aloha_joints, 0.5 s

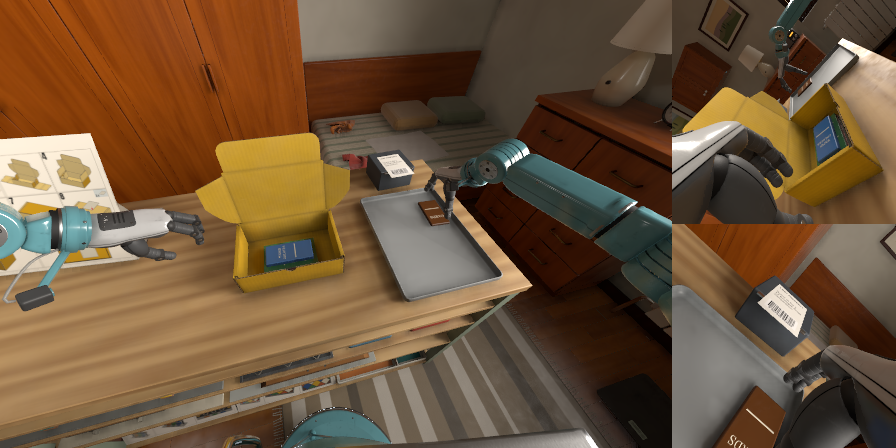R joints 70 49 -64 78 57 -55 23, 637 -331 874, 0 0 -100, 99 11 0, 96, tips 15 -12 123, 21 105 125, 4 106 125. L joints 16 65 -3 122 90 -57 -36, 450 270 963, 27 -14 -95, -45 86 -26, 42, tips 15 -18 124, 21 -75 125, 4 -75 125. Torso joints 278. Base. Head -4 48. Camera 158 -5 1331, 67 -5 -74, -7 -100 0
[0.284, 1.136, -0.061, 2.131, 1.575, -1.001, -0.627, 0.43, 0.015, -0.018, 0.124, 0.021, -0.075, 0.125, 0.004, -0.075, 0.125, 1.218, 0.849, -1.121, 1.359, 0.997, -0.953, 0.408, 1.00, 0.015, -0.012, 0.123, 0.021, 0.105, 0.125, 0.004, 0.106, 0.125, 0.278, 0.000, 0.000, 0.000, -0.069, 0.840]

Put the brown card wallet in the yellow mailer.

[0.285, 1.136, -0.061, 2.131, 1.575, -1.001, -0.627, 0.44, 0.015, -0.018, 0.124, 0.021, -0.075, 0.125, 0.004, -0.075, 0.125, 1.158, 0.831, -1.129, 1.327, 0.961, -0.884, 0.416, 1.00, 0.015, -0.013, 0.123, 0.021, 0.106, 0.124, 0.004, 0.106, 0.125, 0.278, 0.000, 0.000, 0.000, -0.069, 0.839]
